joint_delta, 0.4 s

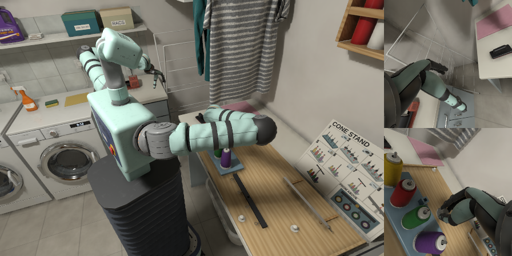R joints 84 59 -92 128 69 -86 123, 424 -130 187, 0 0 -100, 100 2 0, 8, tips 13 27 104, 20 47 105, 5 49 105. L joints 49 117 -55 127 88 -59 79, 382 442 290, 0 0 -100, -94 -34 0, 81, tips 13 10 103, 18 -89 104, 3 -90 105. Torso joints 361. Base. Camera -172 -702 861, 45 66 -60, 80 -60 -6

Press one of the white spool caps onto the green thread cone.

R524445490496522463557492t501506498i499496498m500497499 L500500500501500500501500t500500500
